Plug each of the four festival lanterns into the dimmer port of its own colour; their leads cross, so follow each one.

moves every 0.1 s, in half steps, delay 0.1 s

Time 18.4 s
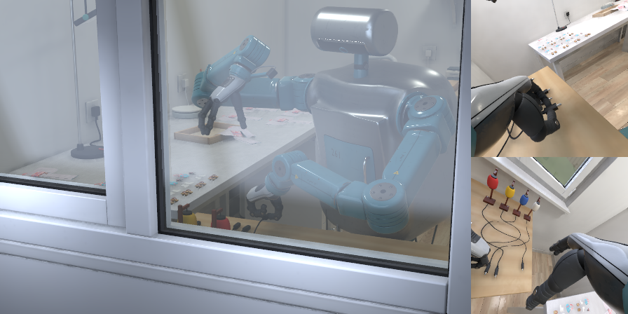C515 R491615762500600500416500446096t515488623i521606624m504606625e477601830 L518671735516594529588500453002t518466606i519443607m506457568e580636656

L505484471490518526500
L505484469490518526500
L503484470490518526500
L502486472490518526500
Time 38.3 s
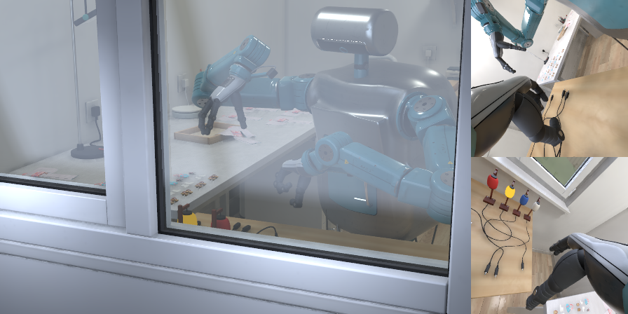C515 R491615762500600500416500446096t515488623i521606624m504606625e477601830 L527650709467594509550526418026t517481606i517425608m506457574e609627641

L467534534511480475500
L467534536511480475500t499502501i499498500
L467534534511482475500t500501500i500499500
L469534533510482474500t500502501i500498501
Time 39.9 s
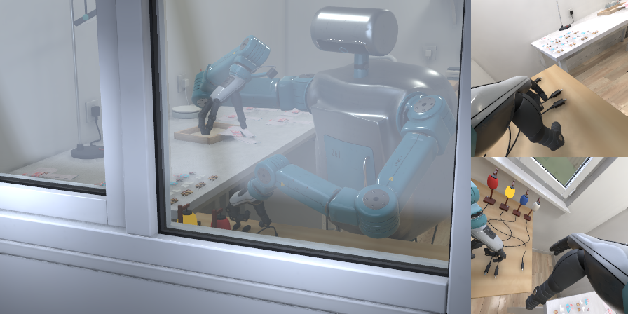C515 R491615762500600500416500446096t515488623i521606624m504606625e477601830 L507673732516594530588500453035t515487610i515419611m506457574e577641662

L501530497
L501532497
L502526499
L508514498
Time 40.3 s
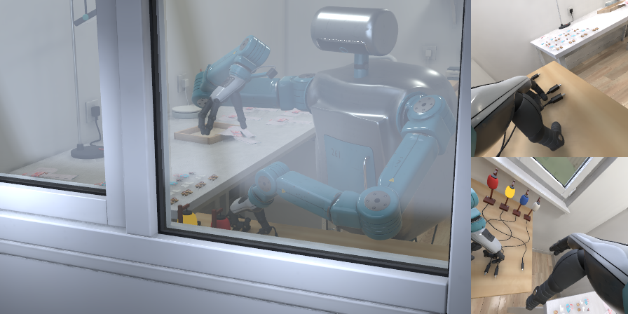C515 R491615762500600500416500446096t515488623i521606624m504606625e477601830 L507678732516594530588500453035t515487610i515419611m506457574e578642662

L513506496
L517502495
L519502494
L518502492t500501501
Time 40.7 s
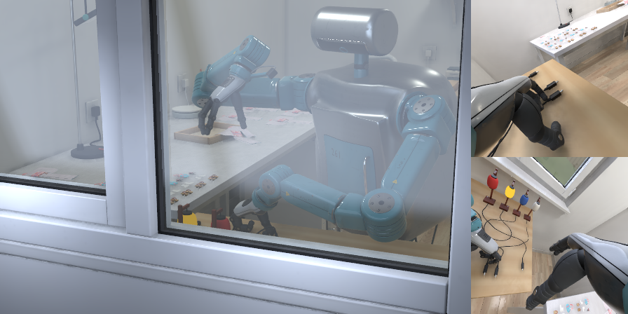C515 R491615762500600500416500446096t515488623i521606624m504606625e477601830 L510679731516594530588500453034t515487610i515419611m506457574e580643661

L518502492
hold
L506502498t500501501
hold
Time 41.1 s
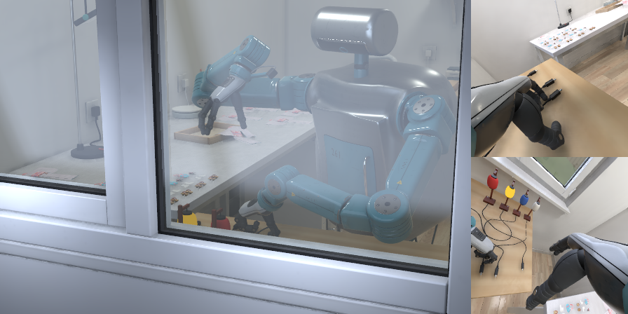C515 R491615762500600500416500446096t515488623i521606624m504606625e477601830 L513679730516594530588500453034t515486610i515419611m506457574e583643659

Lt500502500
hold
hold
hold
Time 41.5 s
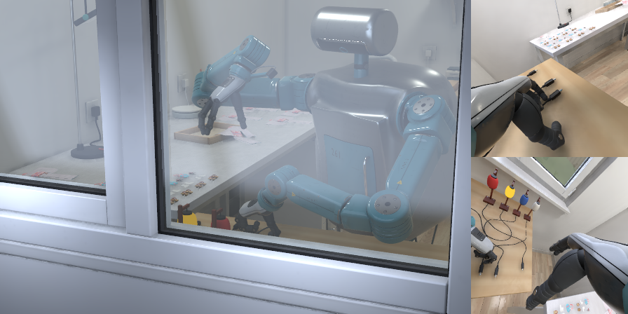C515 R491615762500600500416500446096t515488623i521606624m504606625e477601830 L513679730516594530588500453034t515487610i515419611m506457574e583643659

L496502508500494500500t501497497i501504496
L492502515500490500500t500498500i501503500
L492502519500488500500t500495500i501504500m500500497
L491500518500486500500t500497499i500502499
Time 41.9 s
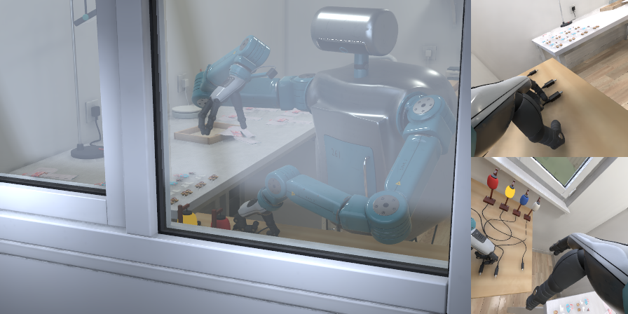C515 R491615762500600500416500446096t515488623i521606624m504606625e477601830 L512680732515594530590500457031t516485609i516422610m506457574e583644660

L490500516500486500500t500497499i500503498m500500497
L490498516500486500500m500500497
L490498516500486500500t500497498i500503498m500500497
L490500516501488502500t500501499i500503499m500500504
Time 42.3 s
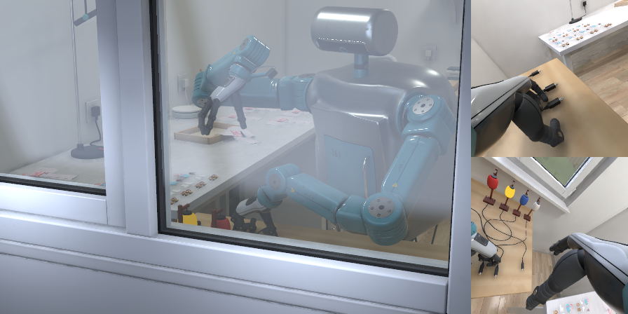C515 R491615762500600500416500446096t515488623i521606624m504606625e477601830 L510679735512594532594499467026t516482608i516425609m506457570e581646663

L495506510500492500500t501496499i501506500
L499510503t501496499
L500508500i501505500
Li500504500
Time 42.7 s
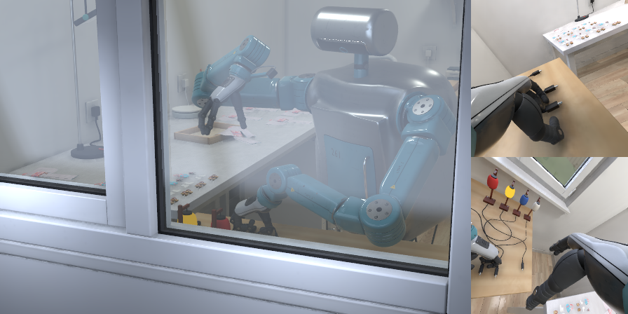C515 R491615762500600500416500446096t515488623i521606624m504606625e477601830 L509680737510594532596500471020t517478606i517431608m506457574e580648665

Li500503500
Lt500497500
Lt500496500
Lt500496500
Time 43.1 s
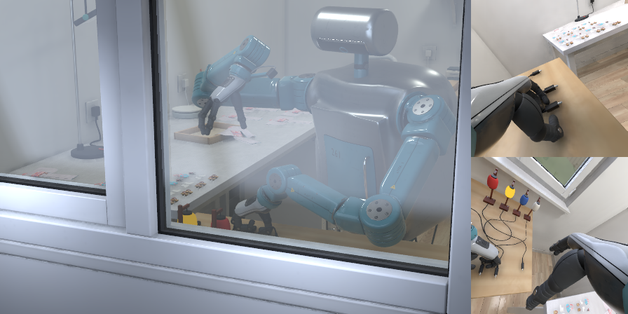C515 R491615762500600500416500446096t515488623i521606624m504606625e477601830 L509681737510594532596500471016t517476606i517434608m506457574e581648665

L499502503t500499500i500502499m500500499
L499502504t500498500i501504499m500500497
hold
Lt500498500m500500497
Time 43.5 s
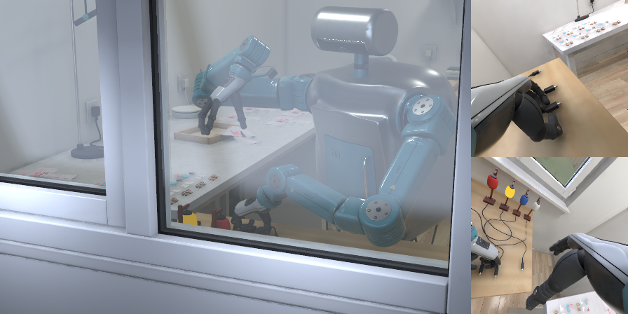C515 R491615762500600500416500446096t515488623i521606624m504606625e477601830 L509681737510594532596499471012t517473606i518436607m506457572e580648665

Lt500499500i499497501m500500503
Lt500500501m500500503
Lt501498501i500502501
Lt501496501i501504501
Lt501495500i501505500
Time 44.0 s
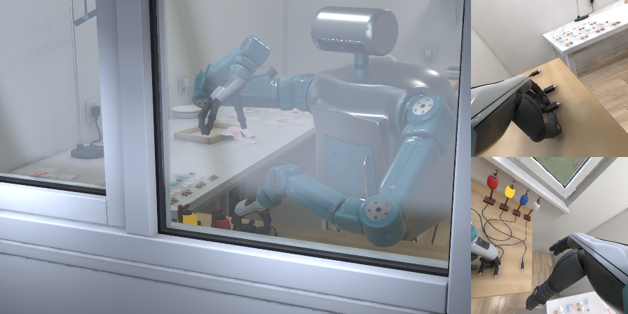C515 R491615762500600500416500446096t515488623i521606624m504606625e477601830 L509681737510594532596499471011t517472606i517435608m506457574e580648665

Li501505500
Li500505500
Lt499498500i500505500
L500502500t500498500i500503500
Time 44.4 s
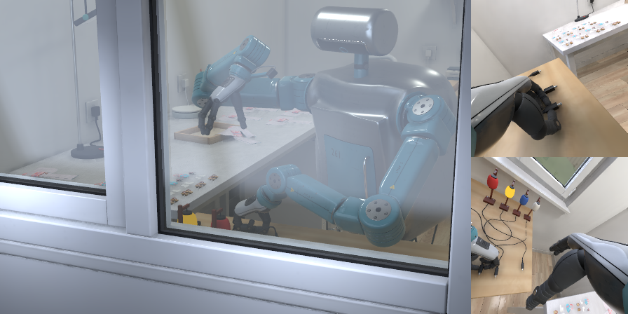C515 R491615762500600500416500446096t515488623i521606624m504606625e477601830 L509681737510594532596500471003t518467606i519441608m506457574e580648665

Lt500501499i500501499
L500500500t500499498i500503498m500500497
L499492498
L499484498t500497499m500500497
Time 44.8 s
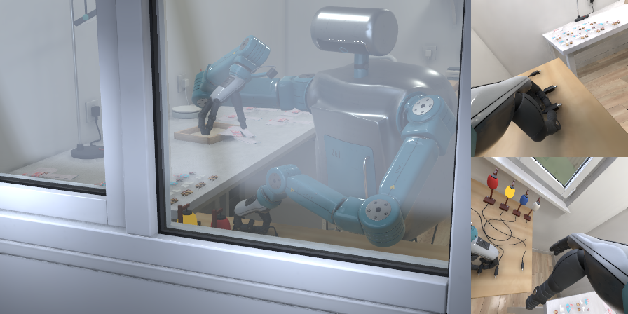C515 R491615762500600500416500446096t515488623i521606624m504606625e477601830 L509681737510594532596499471002t518467605i519443607m506457573e580648665

L500478500t500498500m500500497
L501478502t500499501i500502500m500500497
L500480500t500499500m500500497
L500482500
